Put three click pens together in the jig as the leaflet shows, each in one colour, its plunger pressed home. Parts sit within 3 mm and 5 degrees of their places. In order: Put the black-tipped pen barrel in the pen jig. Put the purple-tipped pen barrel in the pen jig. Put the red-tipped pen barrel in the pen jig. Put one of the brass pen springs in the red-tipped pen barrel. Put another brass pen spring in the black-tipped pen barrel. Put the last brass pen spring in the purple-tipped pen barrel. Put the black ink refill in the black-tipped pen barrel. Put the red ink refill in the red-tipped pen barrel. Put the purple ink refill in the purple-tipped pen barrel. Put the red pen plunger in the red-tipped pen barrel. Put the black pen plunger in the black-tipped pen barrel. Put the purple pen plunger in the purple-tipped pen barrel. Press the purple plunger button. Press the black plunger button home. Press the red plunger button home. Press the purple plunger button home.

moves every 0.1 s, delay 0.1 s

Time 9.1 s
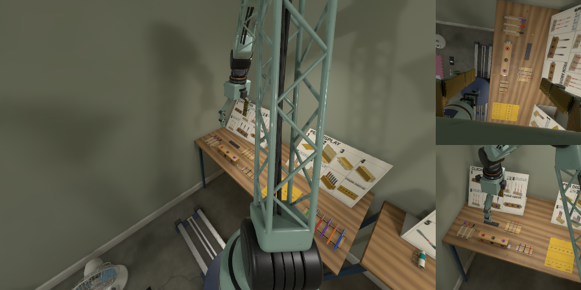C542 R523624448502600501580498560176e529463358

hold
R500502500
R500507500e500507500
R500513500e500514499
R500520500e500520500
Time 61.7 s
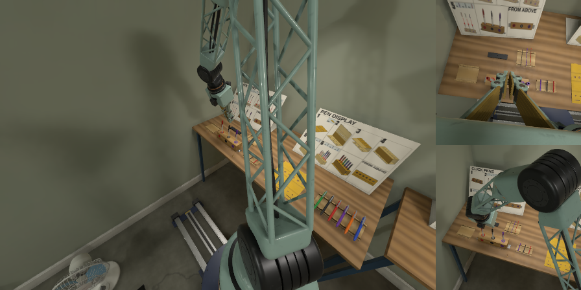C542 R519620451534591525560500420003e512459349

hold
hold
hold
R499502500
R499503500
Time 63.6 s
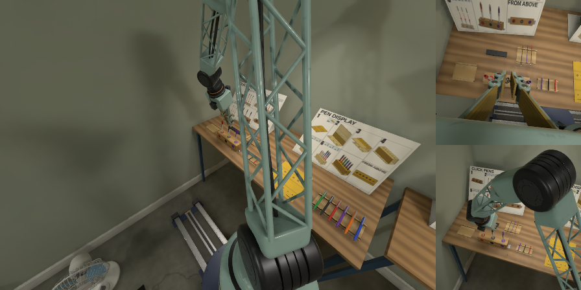C542 R518625450534591524560499420017e511461352

hold
hold
hold
R499498500
R499497499
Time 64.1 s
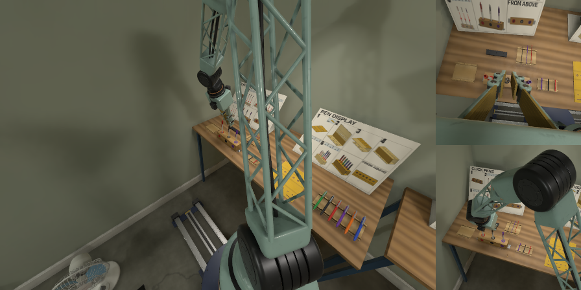C542 R519625450534591524560499420016e511461352

R498495494
R498495488
R497495479
R498498471
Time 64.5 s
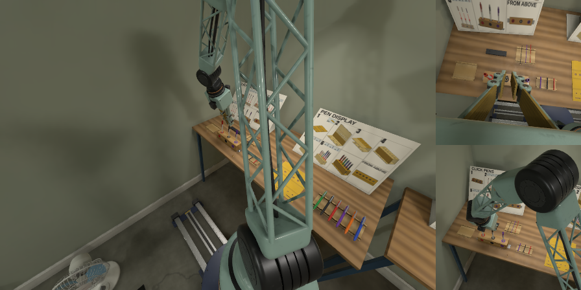C542 R518623448534591525560500420016e511460349

R499504464
R500510462
R502520465
R504527468
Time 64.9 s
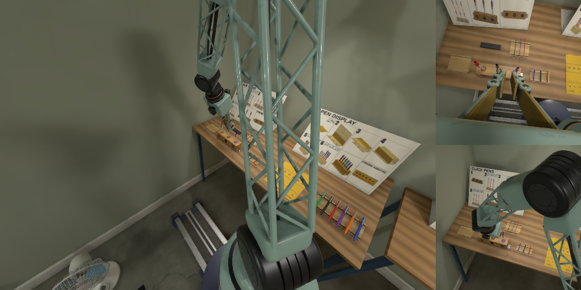C542 R517625434534591526560500420016e511456342

R506535472
R507538473
R507538476
R506535479
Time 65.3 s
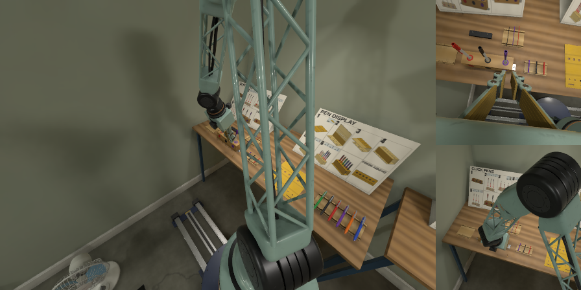C542 R519638422534591525560500420016e508459346

R505531485
R505527491
R504522496
R504519500
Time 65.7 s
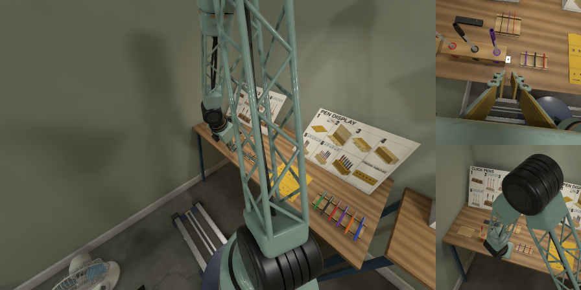C542 R522651415534591525560500420016e505465357

R503515502
R503513502
R502508501
R502505501
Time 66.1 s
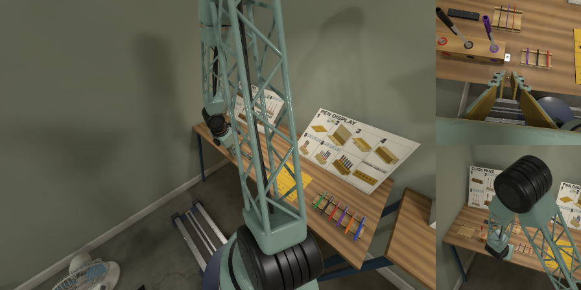C542 R523658416534591524560499420016e504470364

hold
hold
hold
R500500500500500500484
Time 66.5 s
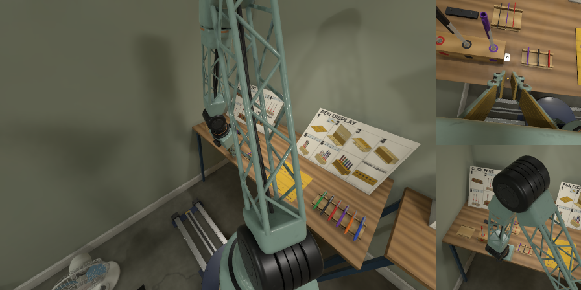C542 R523660416534591524560499420016e504471366

hold
hold
hold
hold
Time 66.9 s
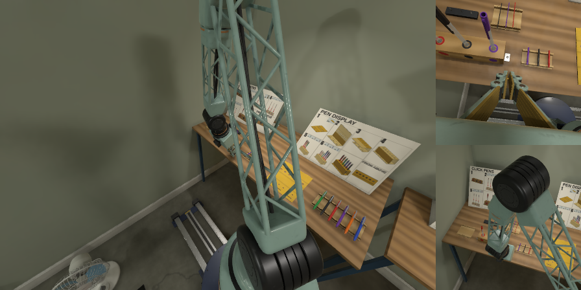C542 R523660416534591524560499420004e504471366

hold
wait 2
R500497500
R500494500
R500488500
